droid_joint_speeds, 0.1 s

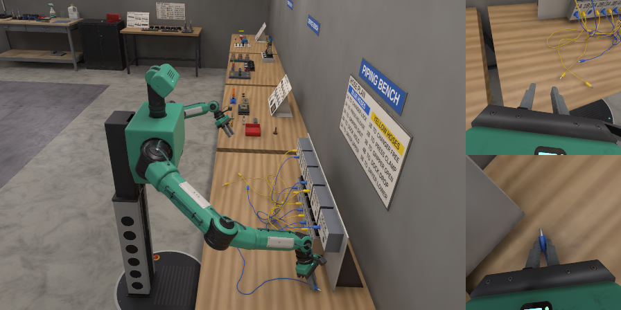R joints 67 41 -91 63 55 -58 73, 752 -436 15, 33 -26 -91, -61 -79 0, 13. L joints -45 50 55 120 86 -71 -30, 382 553 217, 56 -27 -79, -44 -90 0, 33. Torso joints 733. Base. Camera 387 -1402 1184, 1 87 -50, 100 1 3

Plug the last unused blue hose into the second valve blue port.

[0.00, 0.00, 0.00, 0.00, 0.00, 0.00, 0.00, 1.00, 0.00, 0.00, 0.00, 0.00, 0.00, 0.00, 0.00, 0.70, 0.000, 0.000, 0.000, 0.00]
